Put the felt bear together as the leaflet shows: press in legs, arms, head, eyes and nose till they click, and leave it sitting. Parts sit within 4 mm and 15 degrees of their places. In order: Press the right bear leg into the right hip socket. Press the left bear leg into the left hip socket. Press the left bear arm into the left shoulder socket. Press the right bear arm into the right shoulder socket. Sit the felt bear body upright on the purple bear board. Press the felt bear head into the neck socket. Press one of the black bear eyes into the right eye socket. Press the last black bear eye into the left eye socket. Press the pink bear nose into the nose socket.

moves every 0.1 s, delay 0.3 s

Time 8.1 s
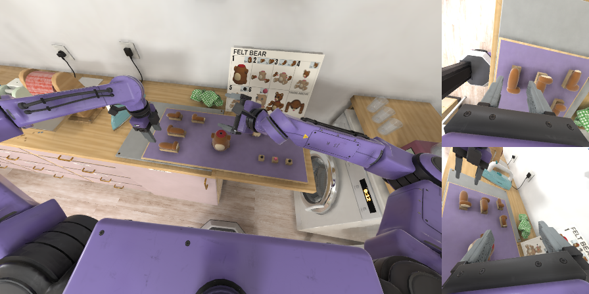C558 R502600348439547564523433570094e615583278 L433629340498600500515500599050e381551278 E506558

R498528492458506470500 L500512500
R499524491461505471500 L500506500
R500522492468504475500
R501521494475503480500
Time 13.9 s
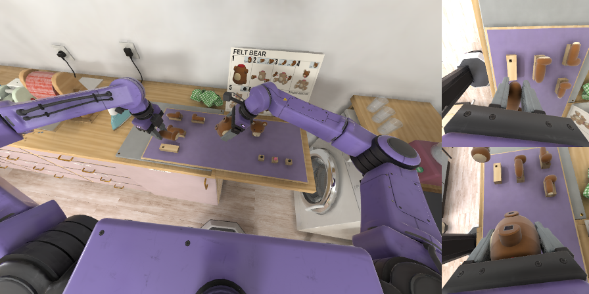C558 R501625345440580504507500600079e601585289 L442624340510599509542488590028e378553276 E506558

L561462502516550478500
L562465501516549478500e516505525
L561477499513543481500e520507530
R500499499 L558492498511535484500
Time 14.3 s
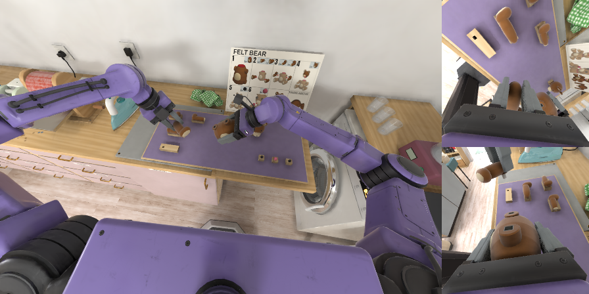C558 R499620339424564506509501600079e608592282 L462611341539592511577461551028e380554278 E506558

L548508498507522489500
L535516498
L520515499
hold
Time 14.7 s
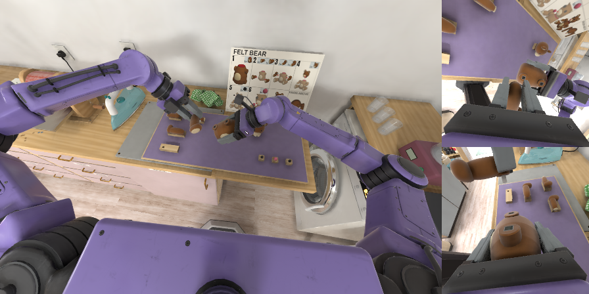C558 R499620339423564506509501600079e608592282 L482602341560580498580440502028e386555287 E506558

hold
hold
hold
L501501499
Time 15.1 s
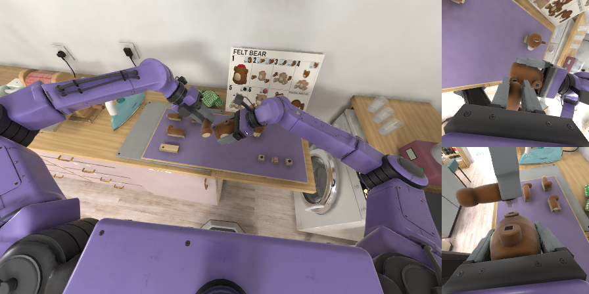C558 R499620339423564506509501600079e608592282 L490607340564577495576436492028e390557292 E506558

L502503498501500499500
L503504498
L504505498
L504505499
L505506499
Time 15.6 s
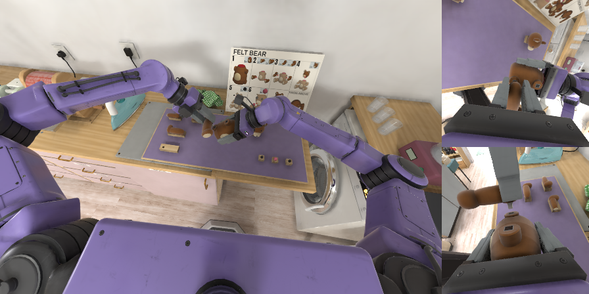C558 R499620339423564506509501600079e608592282 L491607340564576495576435492028e390557292 E506558

L504506499
L504506499
L504506499
L505506499
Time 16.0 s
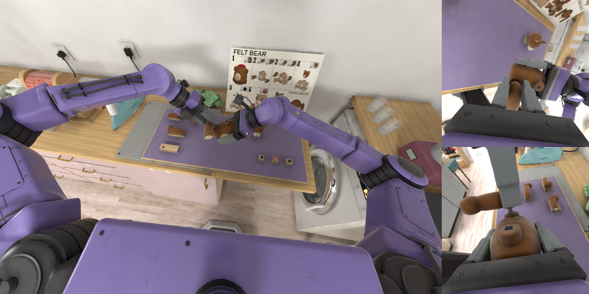C558 R499620339423564506509501600079e608592282 L492609340565576496576435492028e391558293 E506558

L505505499
L505505499
L504505499
hold
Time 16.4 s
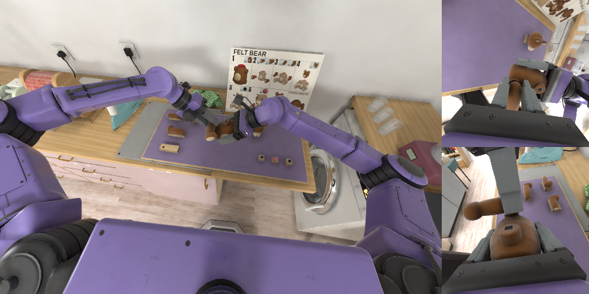C558 R499620339424564506509501600079e608592282 L494611340565576496575435492028e391558294 E506558

L501503499
R498496500500500501500 L499501499
L498499499
L497498499
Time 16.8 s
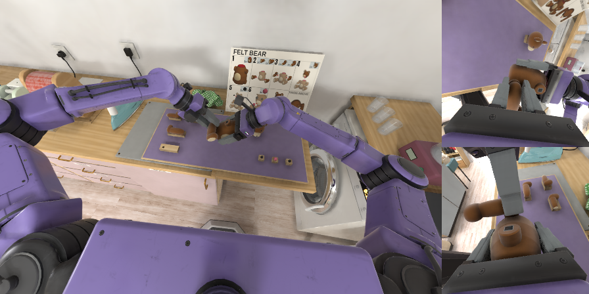C558 R499621339424565506509501600079e608592282 L494612340565576496575435492028e392558294 E506558

hold
hold
R501499500
hold
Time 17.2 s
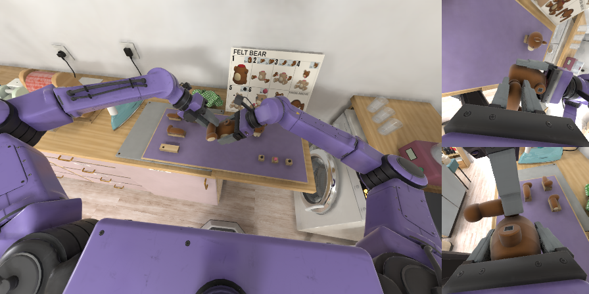C558 R499620339424564506509501600079e608592282 L494611340565575496575434492028e391558294 E506558

hold
L499500499500500500522
hold
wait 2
L497495500
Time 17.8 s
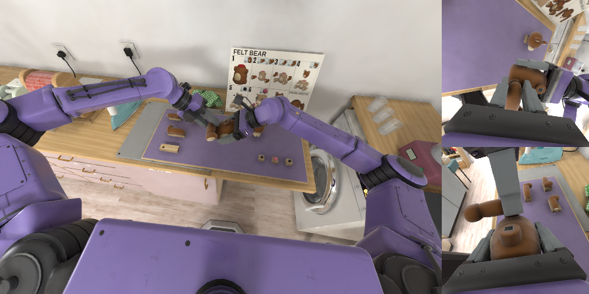C558 R499620339423564506509501600079e608592282 L494611339565576496575434492047e391558294 E506558

L486483501
L473471504499497502500
L458464510497489505500
L450469515493478510500
L451486520488465515500
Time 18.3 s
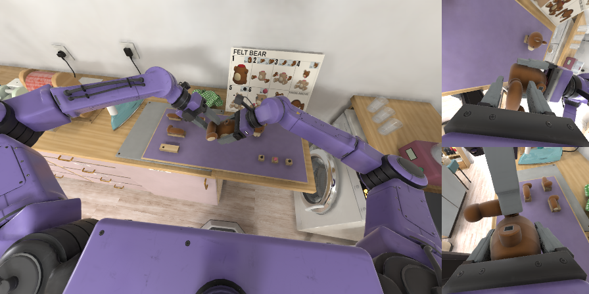C558 R499620339423564506509501600079e608592282 L492610340565576496575435492050e390558293 E506558

L457504522484456519500e500481491
L463518524483450521500
R501500500497503500500 L466525524482448522500
R501499500486511502500 L466529522483447523500
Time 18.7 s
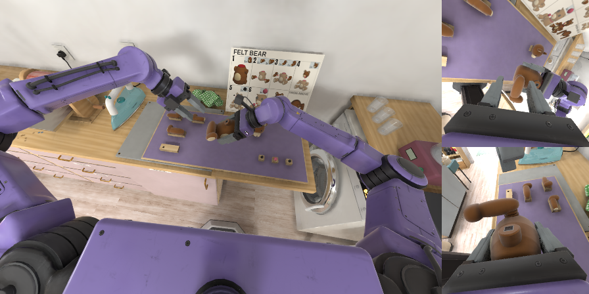C558 R499620339423564506509501600079e608592282 L478600344559581504580441512050e385553286 E506558

R500499500474522503500 L465534520483447523500
R501499500461532504500 L466543518483448523500e539479523
R501500500454539505500 L470552516484452521500e541490528
R501500500450542505500 L478560512488464516500
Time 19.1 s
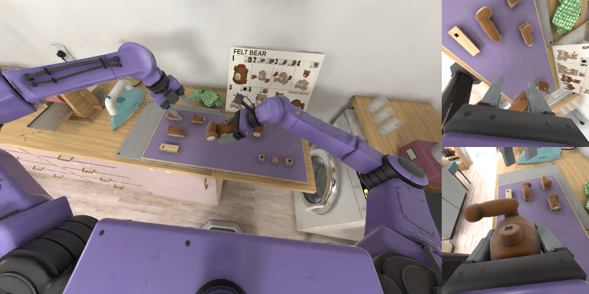C558 R499620339423564506513506599079e608592282 L466606352532594512568468566050e389545286 E506558

R501500501449543505500 L486561508493476511500
R500499500448543505500 L493553504497488506500
R500499500448543505500 L496540501
R500499499448543505500e498506499 L499523500
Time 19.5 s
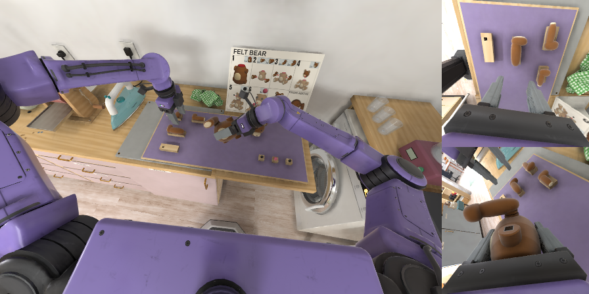C558 R499620339423563507548551572079e608593282 L456622358505600503526496596050e402541295 E506558

R501499500448544505500 L500511499
R501499500448544505500
R501499499448544505500
R500500499449543505500
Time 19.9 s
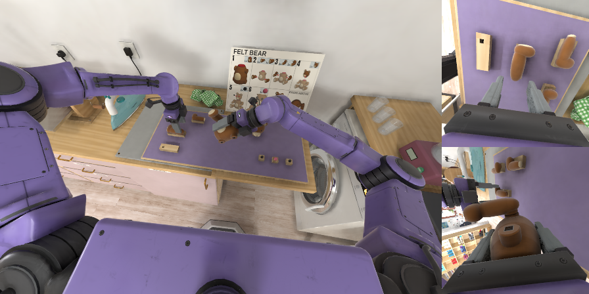C558 R500621339423563507563577502079e607593282 L455637359499600500516500599050e407545300 E506558

R500500499449542505500
R500499500452540505500
R500499500456537504500
R500499500464530503500
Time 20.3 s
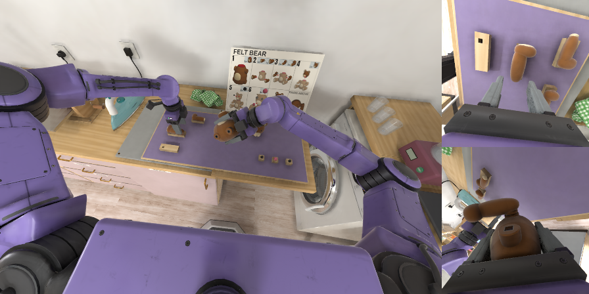C558 R500621339423563509545564438079e607595282 L455638359499600501516500599050e407545300 E506558

R500500499473523503500
R500500499485513502500
R500500499493506501500
hold
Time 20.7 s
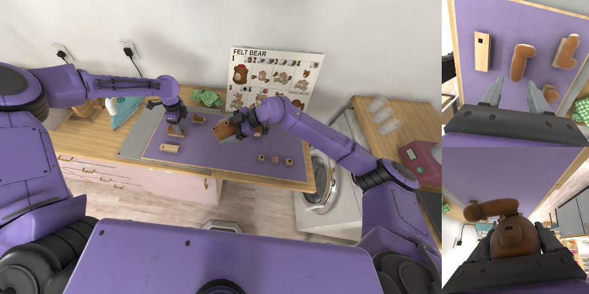C558 R500621338424564509501514401079e607596282 L455638359499600501516500599050e407545300 E506558

hold
hold
L500511500
L500522500e501513506
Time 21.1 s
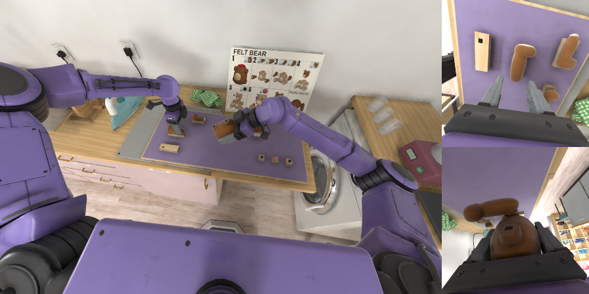C558 R500622338424564509489501401079e607596281 L455638359499600501516500599050e407545300 E506558

L500528500
L499525500
R500499500 L499516500500500499500
hold
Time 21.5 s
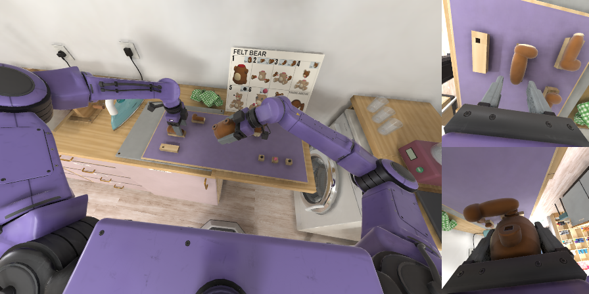C558 R500621338424564509489501401079e607596282 L455643359499600500516500599050e407547301 E506558

hold
hold
hold
L500500500500500500460
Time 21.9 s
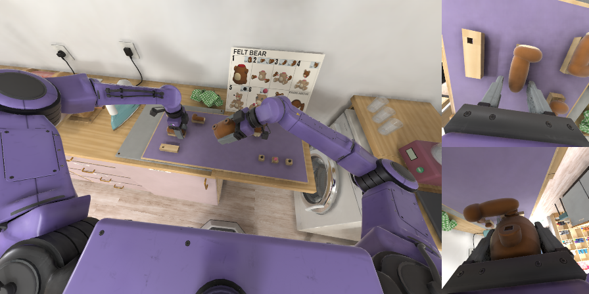C558 R500621338424564509489500401079e607596281 L455648359500600500516500599050e408550303 E506558

L500500500500500500460
L500500499500500500470
hold
L500497499
